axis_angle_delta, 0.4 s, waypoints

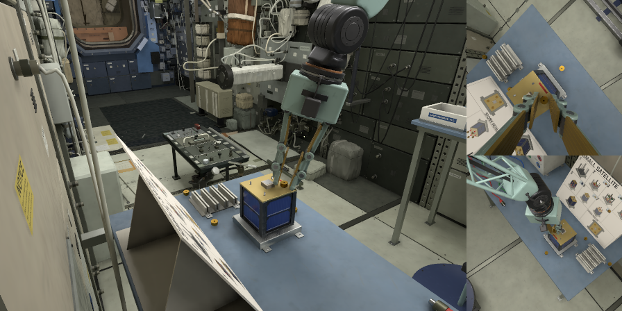R 829 -249 973, 20 -12 -97, -67 71 -22, 27. Camera 1262 250 1327, -45 -79 -42, -87 50 -1

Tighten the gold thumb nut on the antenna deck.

position: -1.7 -1.0 2.0; rotation: -0.02 0.31 0.95 11.8; gripper: 3.0
